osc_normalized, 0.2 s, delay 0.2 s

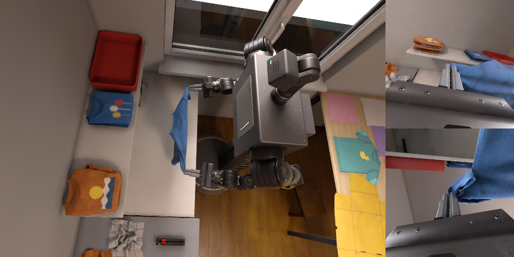R 327 -218 393, 99 16 -2, -16 94 -29, 4. L 328 229 393, 99 -12 -3, -12 -99 0, 3. Base. Camera 443 387 1434, -12 -34 -93, -99 -4 14

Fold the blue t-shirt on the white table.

[-0.133, -0.003, -0.041, 0.003, -0.014, 0.026, 1.00, -0.134, -0.001, -0.044, 0.006, -0.013, -0.013, 1.00, 0.000, 0.000, 0.000]
